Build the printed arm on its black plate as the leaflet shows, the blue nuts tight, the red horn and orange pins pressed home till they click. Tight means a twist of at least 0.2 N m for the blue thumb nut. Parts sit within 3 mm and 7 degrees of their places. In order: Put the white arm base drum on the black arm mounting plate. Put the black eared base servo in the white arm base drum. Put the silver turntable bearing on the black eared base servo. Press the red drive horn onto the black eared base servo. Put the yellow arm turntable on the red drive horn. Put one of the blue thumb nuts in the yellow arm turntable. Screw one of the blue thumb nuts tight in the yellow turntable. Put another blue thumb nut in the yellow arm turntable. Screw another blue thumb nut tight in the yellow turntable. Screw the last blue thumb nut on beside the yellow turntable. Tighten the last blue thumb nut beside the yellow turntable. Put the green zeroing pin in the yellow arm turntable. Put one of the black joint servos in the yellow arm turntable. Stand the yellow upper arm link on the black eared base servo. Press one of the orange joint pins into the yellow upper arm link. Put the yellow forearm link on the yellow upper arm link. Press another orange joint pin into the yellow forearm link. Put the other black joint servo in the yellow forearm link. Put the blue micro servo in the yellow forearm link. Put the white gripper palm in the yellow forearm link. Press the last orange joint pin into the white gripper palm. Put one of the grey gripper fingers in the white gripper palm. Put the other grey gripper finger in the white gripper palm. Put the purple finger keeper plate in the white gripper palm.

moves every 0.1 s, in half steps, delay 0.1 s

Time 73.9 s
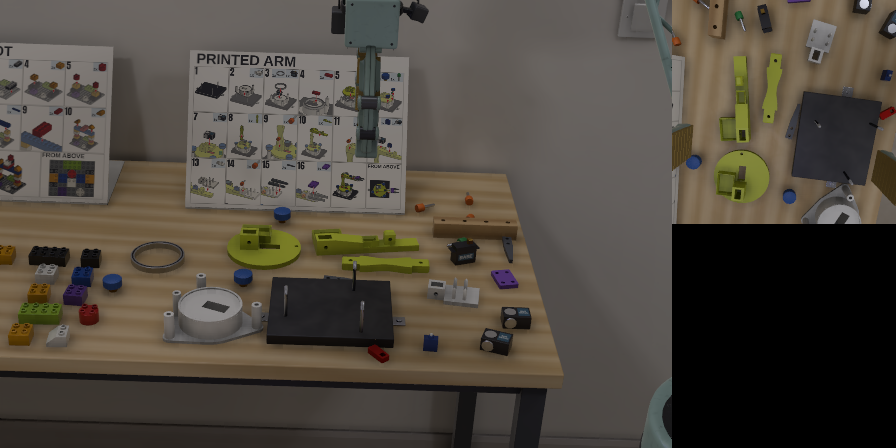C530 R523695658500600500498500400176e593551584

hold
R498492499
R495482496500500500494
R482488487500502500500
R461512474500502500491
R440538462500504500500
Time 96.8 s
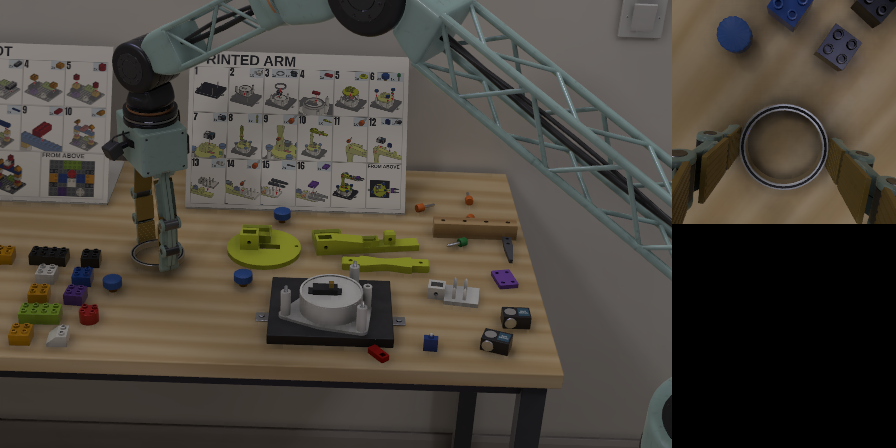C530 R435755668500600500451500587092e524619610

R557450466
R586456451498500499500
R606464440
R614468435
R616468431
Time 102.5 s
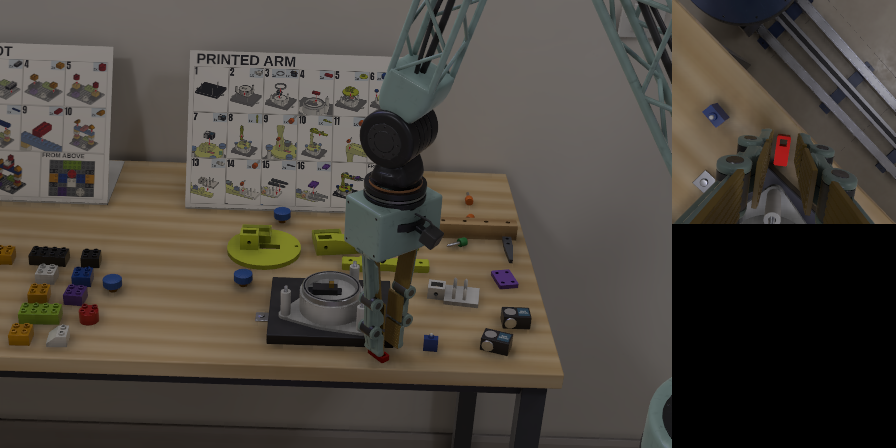C530 R531752597500600500420500440026e569558575

R500522500
R500512500
hold
hold
R500500500500500500474
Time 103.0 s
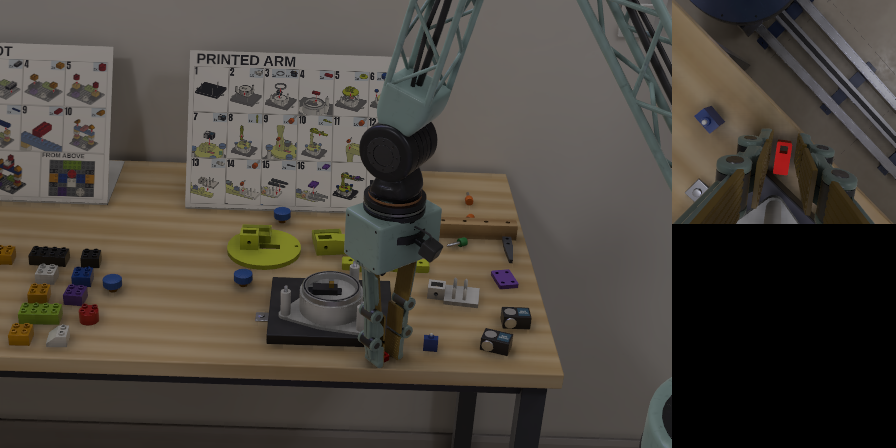C530 R531757597500600500420500440026e565561577

hold
hold
hold
hold
hold
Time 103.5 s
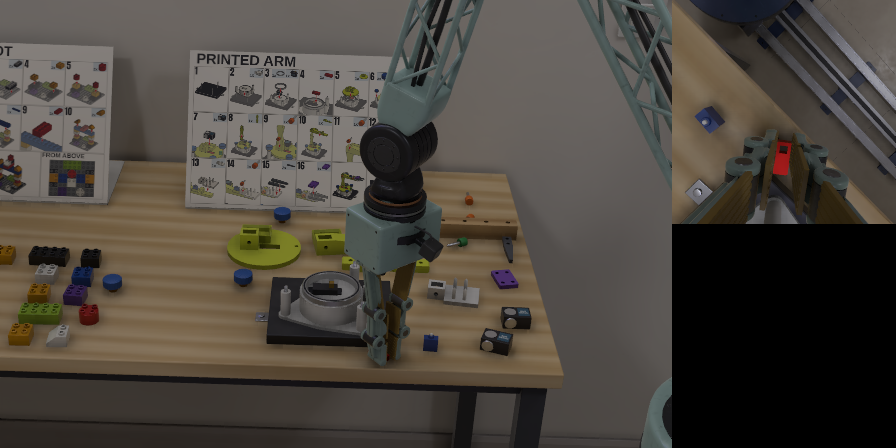C530 R531757597500600500420500440014e565561577

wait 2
R500484500
R500464500
R499438502500504500500
R496422505500510500500
R491420511501528498500
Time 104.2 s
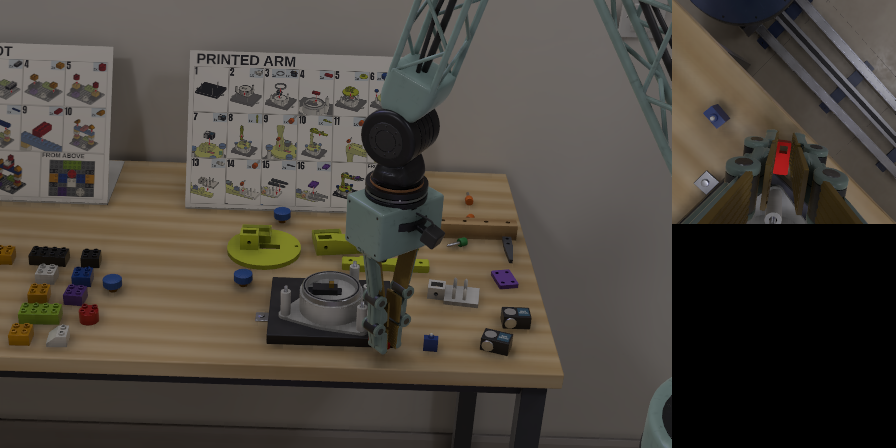C530 R531749597499600500419499441014e572556573

R484430521499548497500
R476448529498568499500
R474464534498580499500
R470478537500584500500
R470486537500584500500
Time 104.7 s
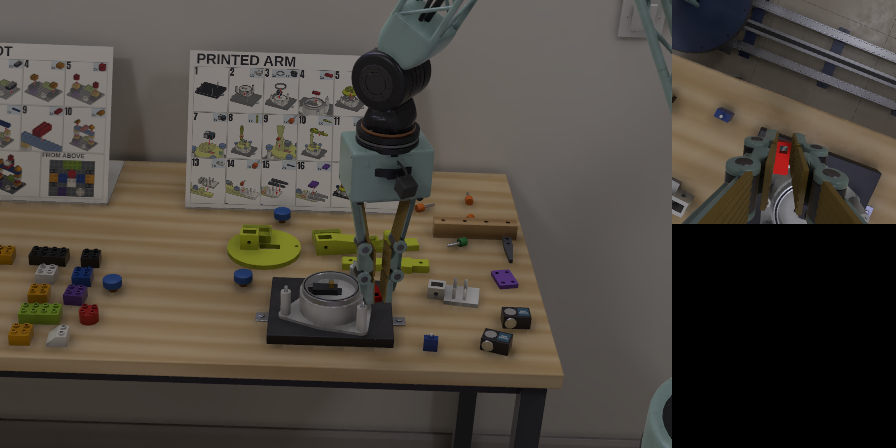C530 R526732603500600499401500487014e583550568

R471494535500582500500
R473500536502580501500
R474500534502580501500
R474498534502582501500
R472500533502582501500
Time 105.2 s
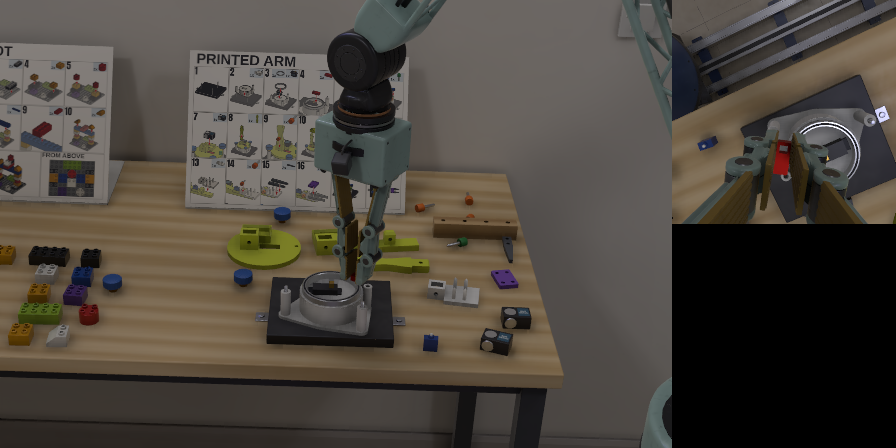C530 R519730613500600499421501562014e579553573

R472502533502580501500
R474504534502578501500
R475514532502576501500
R480526526502562501500
R487532514502534501500
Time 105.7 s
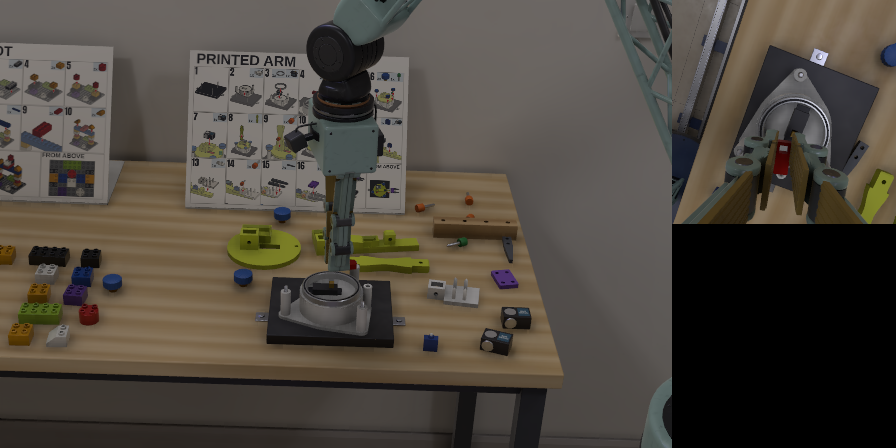C530 R512731622500600499486501599014e574557579

R496530505502512501500
R500516500
hold
hold
hold
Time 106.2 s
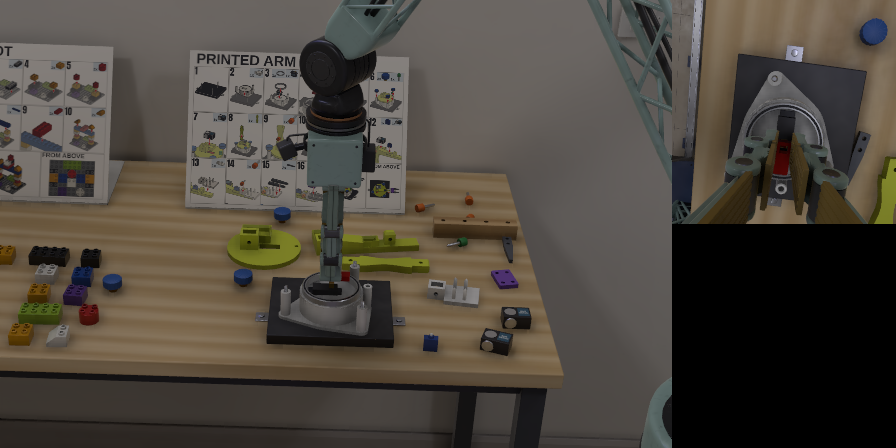C530 R510737624500600500502500600014e570560582

R500502500502500501500
hold
R500504500
R500506500502500501500
R500508500
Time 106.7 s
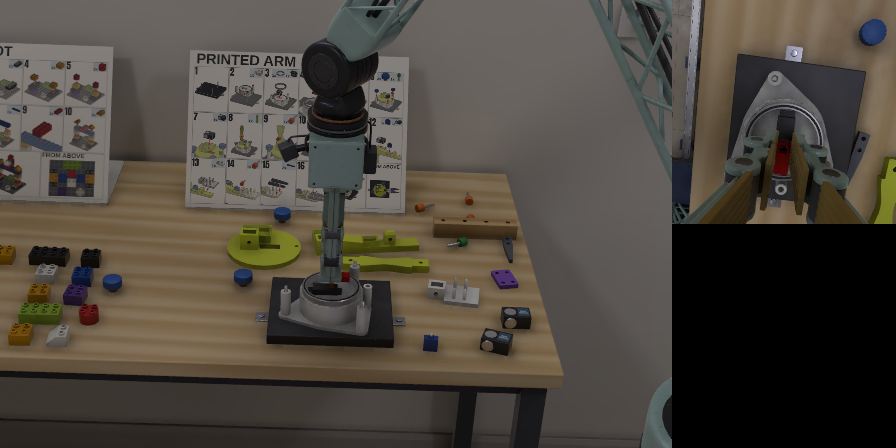C530 R510737624499600501502499600014e570560582

R500508500
R500510500
R500512500
R500512500
R500510500
